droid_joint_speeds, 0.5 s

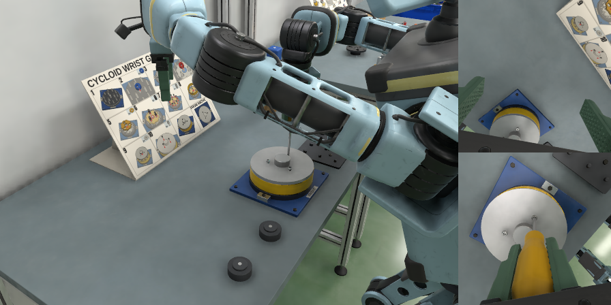R joints 114 17 -81 110 -84 98 -43, 388 -17 193, -1 1 -100, -70 -72 0, 27. L joints 133 19 -100 54 -72 100 71, 618 188 302, 0 0 -100, 60 -80 0, 110. Torso joints 448. Base. Camera 12 855 688, 46 -70 -54, -84 -54 0

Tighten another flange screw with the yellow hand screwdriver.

[0.01, 0.01, 0.01, 0.00, 0.01, 0.00, 0.17, 1.00, 0.00, 0.00, 0.00, 0.00, 0.00, 0.00, 0.00, 0.00, 0.000, 0.000, 0.000, 0.000]
